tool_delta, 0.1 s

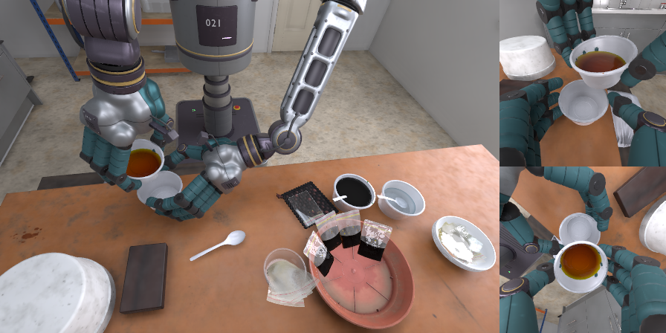R -243 483 379, -16 99 1, -51 -7 -86, 91, tips 0 -64 231, 37 44 235, 0 55 235, -37 42 234. L -191 565 358, -89 39 -23, -25 0 97, 107, tips 0 71 232, 37 -56 235, 0 -64 235, -37 -56 235. Camera 625, 6 79 62, 100 -7 0

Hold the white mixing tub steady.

R500500499500500500485t500507499i500496499m500497500r500498500 L500500500500500500485t500496500i500500500m500508500r500500500
